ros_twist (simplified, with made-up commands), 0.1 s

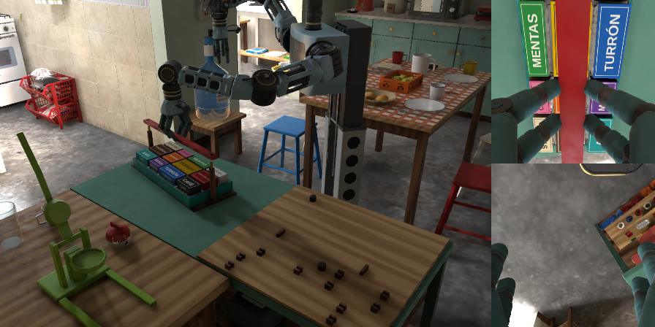R 385 -261 305, 0 0 -100, 0 100 0, 112, tips 19 -66 131, 19 66 131, -19 66 131, -19 -66 131. L 618 271 174, 0 0 -100, 88 48 0, 17, tips 19 16 130, 19 -17 131, -19 -17 131, -19 16 130. Base. Camera 633 1721 779, -15 -88 -45, -98 18 -2

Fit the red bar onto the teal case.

right_twist: {linear: {x: 0.000, y: 0.000, z: 0.000}, angular: {x: 0.00, y: 0.00, z: 0.00}}
right_gripper: {position: 0.112}
right_thumb: {thumb_x: 0.000, thumb_y: 0.000, thumb_z: 0.000}
right_index: {index_x: 0.000, index_y: 0.000, index_z: 0.000}
right_middle: {middle_x: 0.000, middle_y: 0.000, middle_z: 0.000}
right_ring: {ring_x: 0.000, ring_y: 0.000, ring_z: 0.000}
left_twist: {linear: {x: 0.003, y: -0.002, z: -0.055}, angular: {x: 0.00, y: 0.00, z: -0.04}}
left_gripper: {position: 0.003}
left_thumb: {thumb_x: 0.000, thumb_y: 0.000, thumb_z: 0.000}
left_index: {index_x: 0.000, index_y: 0.000, index_z: 0.000}
left_middle: {middle_x: 0.000, middle_y: 0.000, middle_z: 0.000}
left_ring: {ring_x: 0.000, ring_y: 0.000, ring_z: 0.000}
cmd_vel: {linear: {x: 0.000, y: 0.000}, angular: {z: 0.00}}
